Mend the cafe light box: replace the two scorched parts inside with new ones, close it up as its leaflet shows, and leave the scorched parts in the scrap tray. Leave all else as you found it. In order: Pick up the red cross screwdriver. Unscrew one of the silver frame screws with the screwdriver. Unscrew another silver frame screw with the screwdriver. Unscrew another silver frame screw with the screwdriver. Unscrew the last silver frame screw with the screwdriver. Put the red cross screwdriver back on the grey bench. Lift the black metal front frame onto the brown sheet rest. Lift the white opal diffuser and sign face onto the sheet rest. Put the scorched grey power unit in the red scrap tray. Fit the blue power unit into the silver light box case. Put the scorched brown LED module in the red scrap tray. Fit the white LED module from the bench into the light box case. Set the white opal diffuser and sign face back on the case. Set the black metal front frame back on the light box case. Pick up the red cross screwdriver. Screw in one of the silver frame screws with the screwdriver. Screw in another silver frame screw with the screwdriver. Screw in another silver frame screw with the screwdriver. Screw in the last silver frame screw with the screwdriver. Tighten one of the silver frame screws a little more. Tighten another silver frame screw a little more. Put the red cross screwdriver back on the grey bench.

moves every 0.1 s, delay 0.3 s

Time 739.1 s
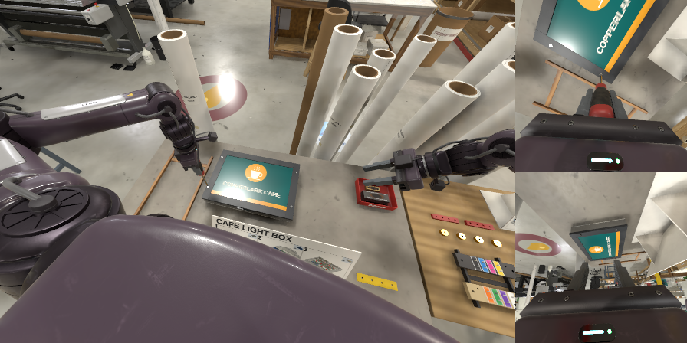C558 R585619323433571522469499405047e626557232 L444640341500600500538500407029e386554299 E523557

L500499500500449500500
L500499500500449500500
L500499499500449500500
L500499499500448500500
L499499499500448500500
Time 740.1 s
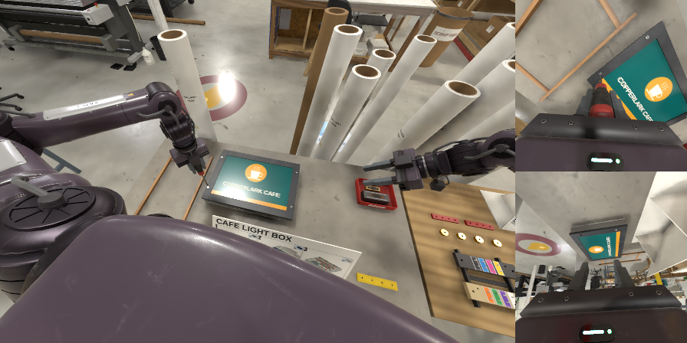C558 R585619323433571522469499405047e626557232 L443640342501600500572500569029e386555299 E523557

L499499498500448500500
L499499498500449500500
L499500499500449500500
L499499499500449500500
L500499499500449500500
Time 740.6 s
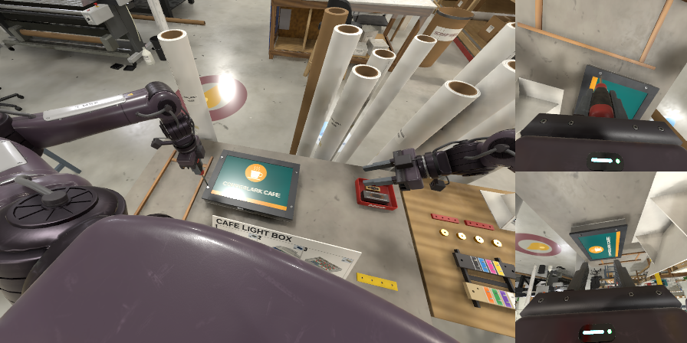C558 R585619323433571522469499405047e626557232 L443640342500600500482500598029e386556298 E523557

L500499498500449500500
L500499498500453500500
L500499498500458500500
L500499498500465500500
L500499498500472500500
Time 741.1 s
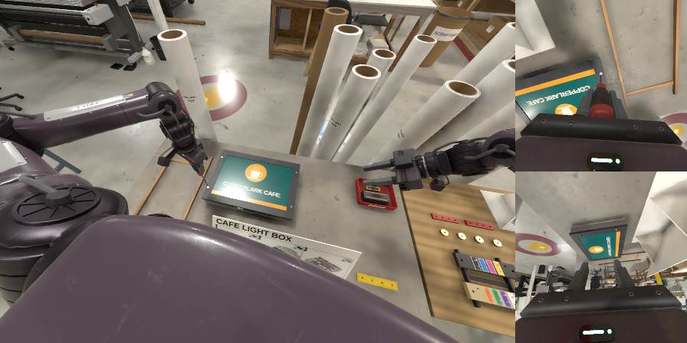C558 R585619323433571522469499405047e626557232 L443640342500600500410500543029e386556298 E523557

L500499498500481500500
L500499499500488500500
L500499499500494500500
hold
hold
